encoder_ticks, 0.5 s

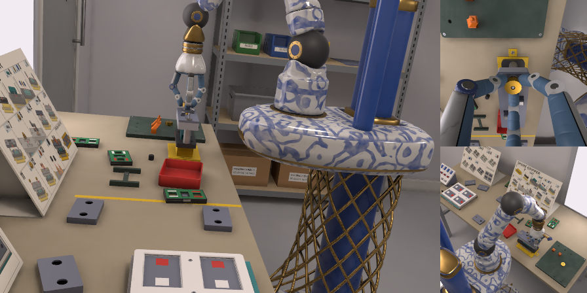R joints 62 21 40 133 -25 33 -147, 353 -140 125, 0 0 -100, -82 57 0, 21, tips 0 -20 146, 15 8 146, -16 10 146. Torso joints 577. Base. Camera 570 1261 426, -22 -93 -29, -97 20 12
2750,2286,2507,3564,1763,2428,372,21,0,-20,146,15,8,146,-16,10,146,577,0,0,2048

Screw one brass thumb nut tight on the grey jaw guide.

2613,2254,2350,3564,1876,2405,917,6,0,-12,142,5,3,141,-6,3,141,577,0,0,2048
